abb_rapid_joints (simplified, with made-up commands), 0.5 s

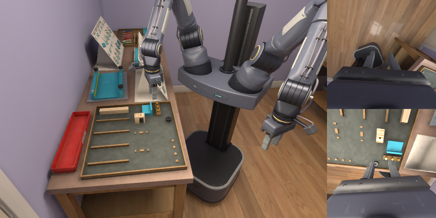R joints -27 33 -22 110 -12 42 50, 429 -156 159, 0 0 -100, -53 -85 0, 39. L joints 26 21 2 113 -29 42 -117, 378 371 141, 0 0 -100, 91 -42 0, 39. Torso joints 586. Base. Camera 1025 400 713, -61 -50 -62, -64 77 0
T_ROB_R: MoveAbsJ [-27.2,33.1,-21.8,109.8,-12.5,42.4,49.9], v10, fine, tool0;
T_ROB_R: g_MoveTo 39.4;
T_ROB_L: MoveAbsJ [26.4,20.6,2.5,112.8,-29.4,41.8,-117.5], v10, fine, tool0;
T_ROB_L: g_MoveTo 39.2;
Set_torso [586.3];
Set_base [0.0,0.0,0.0];

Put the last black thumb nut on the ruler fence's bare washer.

T_ROB_R: MoveAbsJ [-33.4,44.8,-19.1,115.5,-12.3,28.3,56.8], v300, fine, tool0;
